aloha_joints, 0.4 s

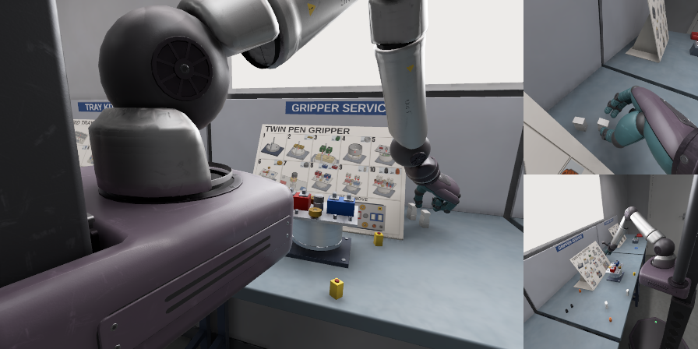R joints 23 60 9 85 35 -17 12, 714 -176 69, 49 28 -83, 49 -87 0, 26, tips 15 26 125, 24 68 126, 6 67 126, -10 40 66, -21 39 60. Torso joints 787. Base. Camera -107 -240 311, 78 58 -23, 60 -80 1
[0.396, 1.049, 0.165, 1.485, 0.609, -0.298, 0.218, 0.27, 0.015, 0.026, 0.125, 0.024, 0.068, 0.126, 0.006, 0.067, 0.126, -0.010, 0.040, 0.066, -0.021, 0.039, 0.060, 0.787, 0.000, 0.000, 0.000]

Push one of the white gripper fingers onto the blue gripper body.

[0.377, 1.146, 0.161, 1.405, 0.611, -0.319, 0.224, 0.27, 0.015, 0.026, 0.125, 0.024, 0.067, 0.126, 0.006, 0.068, 0.126, -0.010, 0.040, 0.066, -0.021, 0.039, 0.060, 0.787, 0.000, 0.000, 0.000]
